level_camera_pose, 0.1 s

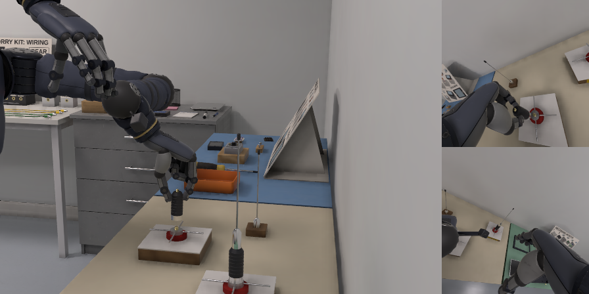R -222 102 835, 0 100 0, 89 0 -45, 96, tips 15 -12 123, 21 106 124, 4 106 125, -13 107 122, -28 104 102. L -84 338 1006, 0 100 1, -96 0 -29, 10, tips 15 -29 124, 15 -63 125, 7 -45 63, -10 -43 56, -22 -42 50. Camera 450, 0 23 97, 100 -1 0
R445526459500600500589500455096t500500500i500500500m500500500r500500500l500500500 L479584502500600501404500471010t500500500i500500500m500500500r500500500l500500500

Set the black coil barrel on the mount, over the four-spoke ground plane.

R444525459 L479585498500600500405501468000t502485496i502514496
